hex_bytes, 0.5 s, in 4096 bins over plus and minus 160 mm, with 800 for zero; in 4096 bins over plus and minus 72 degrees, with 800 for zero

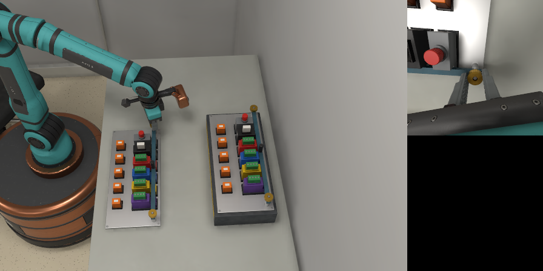R -185 1272 989, 0 100 0, -35 0 94, 27. Camera 1338, 0 81 59, 100 0 0

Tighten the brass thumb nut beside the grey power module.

8008008008017FFEA2FFF
